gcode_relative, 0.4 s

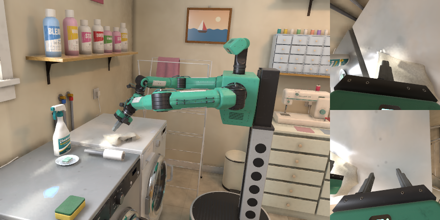R 728 -2 131, 20 0 -98, 1 -100 1, 64. L 788 226 52, 54 27 -79, -53 -62 -58, 0. Camera 148 1584 603, 22 -94 -27, -97 -24 4

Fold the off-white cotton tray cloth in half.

T2 G91 G1 X9.1 Y14.9 Z3.2 A-11.4 B9.2 C-0.9 S37.6
